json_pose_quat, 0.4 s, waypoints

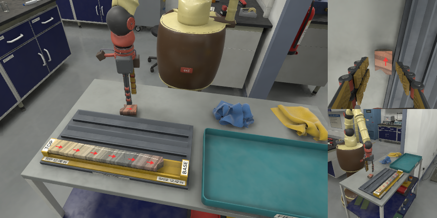R 518 -205 99, -1 1 -100, 98 20 -1, 55. Base. Camera 1110 5 583, -74 -9 -67, -15 99 3
{"arm": {"position": [0.518, -0.205, 0.099], "rotation": [0.005, -0.634, -0.773, 0.000], "gripper": 0.055}, "base": [0.000, 0.000, 0.000]}

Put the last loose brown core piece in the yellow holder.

{"arm": {"position": [0.520, -0.208, 0.048], "rotation": [0.003, -0.646, -0.764, 0.000]}}
